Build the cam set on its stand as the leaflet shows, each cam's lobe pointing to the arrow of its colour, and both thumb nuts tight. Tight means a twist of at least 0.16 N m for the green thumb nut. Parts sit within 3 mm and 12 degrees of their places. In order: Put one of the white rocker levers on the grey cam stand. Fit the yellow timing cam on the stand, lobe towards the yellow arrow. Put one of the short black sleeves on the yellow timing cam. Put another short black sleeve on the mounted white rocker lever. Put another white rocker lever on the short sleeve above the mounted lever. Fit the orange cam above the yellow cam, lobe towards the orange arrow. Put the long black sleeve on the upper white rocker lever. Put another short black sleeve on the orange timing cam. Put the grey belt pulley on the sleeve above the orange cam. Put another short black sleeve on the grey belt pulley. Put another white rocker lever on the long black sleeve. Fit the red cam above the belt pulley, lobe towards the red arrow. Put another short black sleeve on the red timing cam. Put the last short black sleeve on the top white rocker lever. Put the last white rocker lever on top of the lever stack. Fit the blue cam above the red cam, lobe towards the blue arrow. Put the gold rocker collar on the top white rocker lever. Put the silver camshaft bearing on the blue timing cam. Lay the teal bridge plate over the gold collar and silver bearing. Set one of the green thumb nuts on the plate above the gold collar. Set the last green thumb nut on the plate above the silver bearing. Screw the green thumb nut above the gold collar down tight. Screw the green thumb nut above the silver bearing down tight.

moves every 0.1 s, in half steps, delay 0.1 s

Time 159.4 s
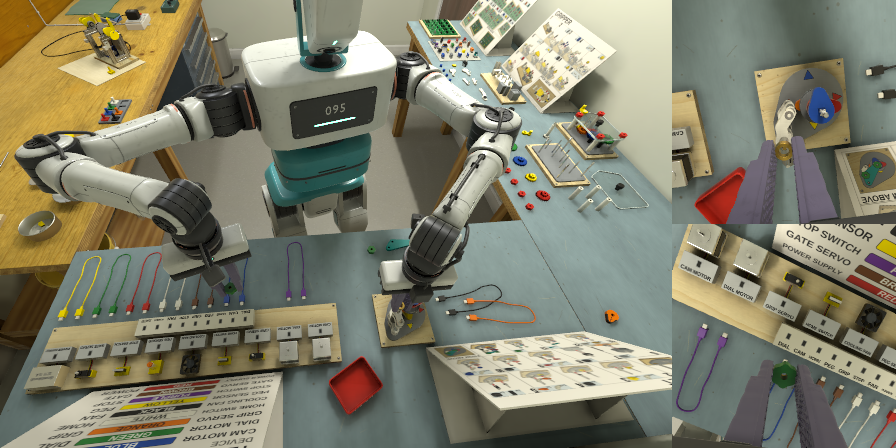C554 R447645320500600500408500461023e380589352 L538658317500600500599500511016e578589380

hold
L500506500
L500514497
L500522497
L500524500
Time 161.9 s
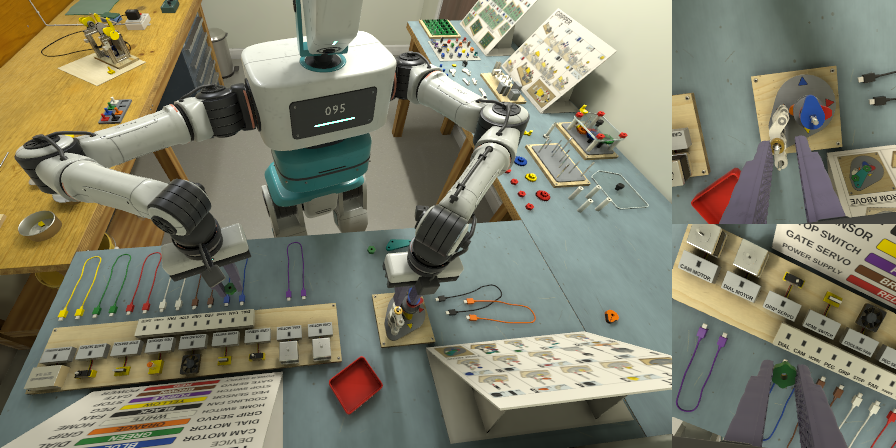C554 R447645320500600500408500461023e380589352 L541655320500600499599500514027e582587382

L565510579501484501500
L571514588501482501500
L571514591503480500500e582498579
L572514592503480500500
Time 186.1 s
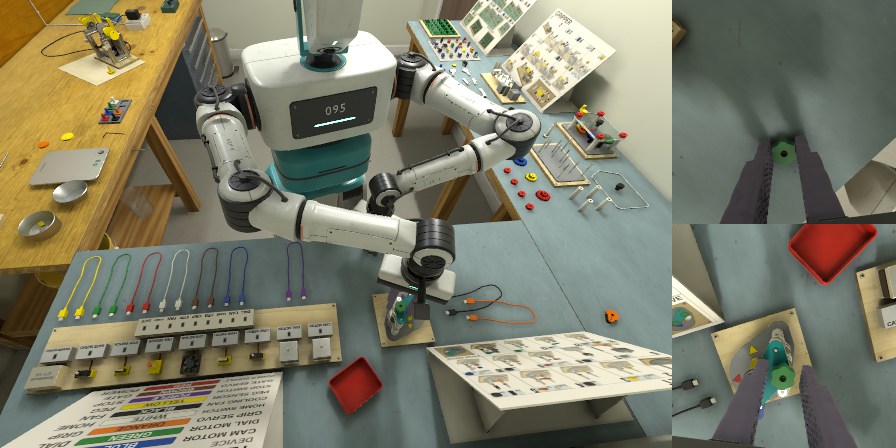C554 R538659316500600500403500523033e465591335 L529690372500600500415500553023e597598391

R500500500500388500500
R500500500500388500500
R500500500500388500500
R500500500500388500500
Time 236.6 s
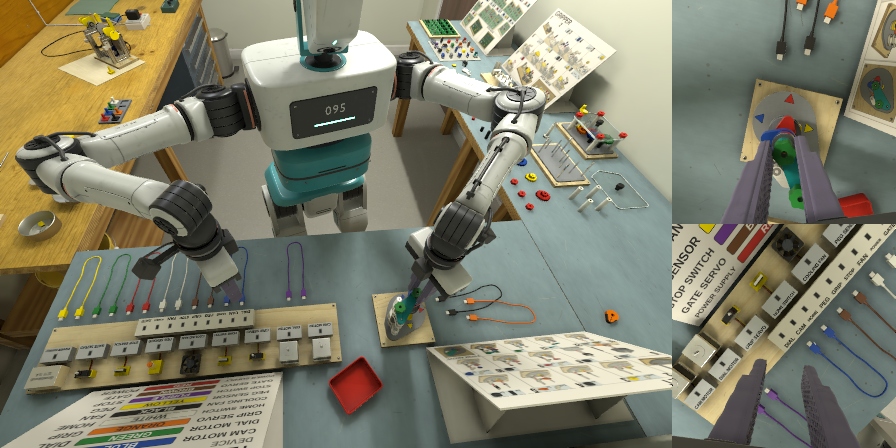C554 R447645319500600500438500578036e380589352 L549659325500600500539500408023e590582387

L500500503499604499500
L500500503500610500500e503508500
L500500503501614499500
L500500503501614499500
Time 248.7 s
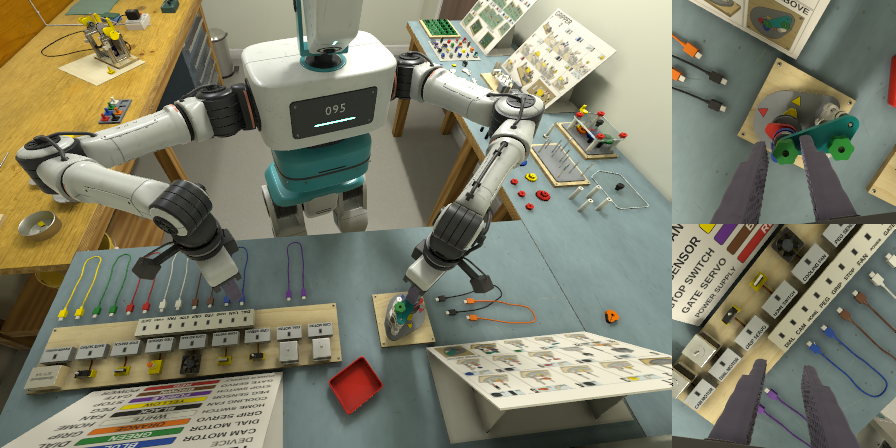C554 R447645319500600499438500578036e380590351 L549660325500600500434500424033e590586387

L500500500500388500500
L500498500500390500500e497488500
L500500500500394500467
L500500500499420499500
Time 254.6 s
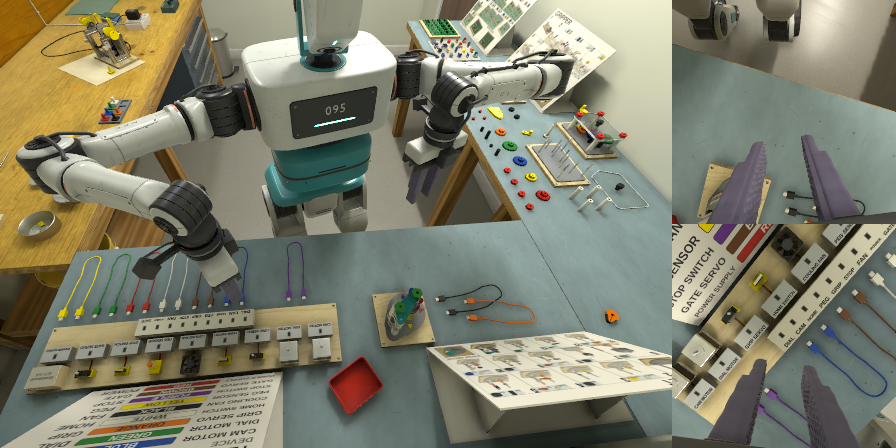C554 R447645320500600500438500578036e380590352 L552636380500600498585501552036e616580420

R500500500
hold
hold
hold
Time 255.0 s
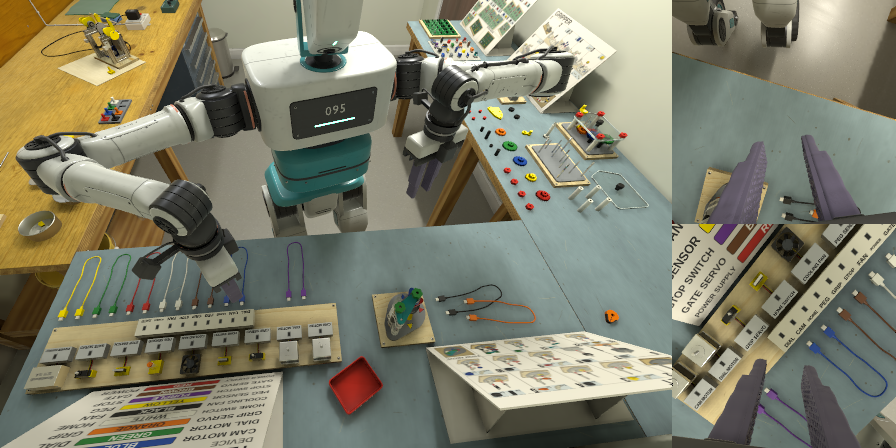C554 R447645320500600500438500578036e380590352 L553635382500600499585500552036e616579421

hold
hold
hold
hold
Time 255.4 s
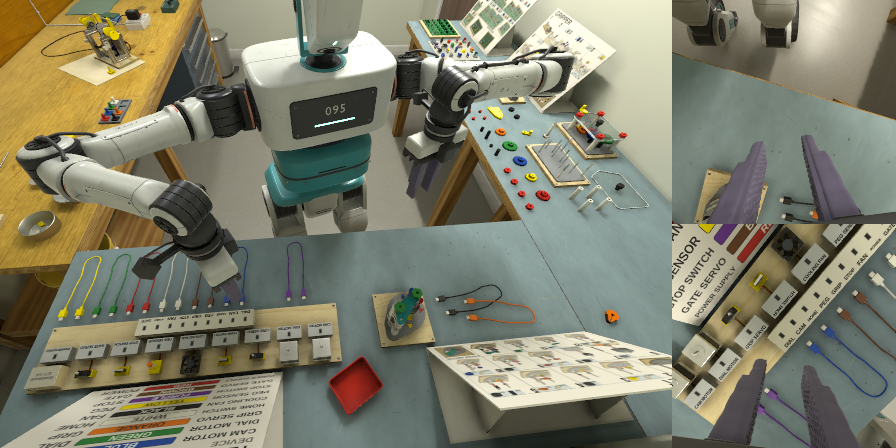C554 R447645320500600499438500578036e380590352 L553635382500600500585500552036e616579421

hold
hold
hold
hold
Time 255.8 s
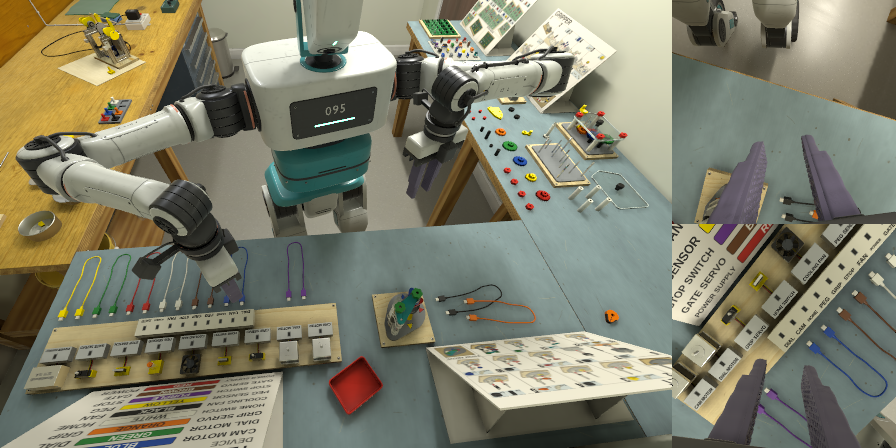C554 R447645320500600500438500578036e380590352 L553635382500600500585500552036e616579421

done
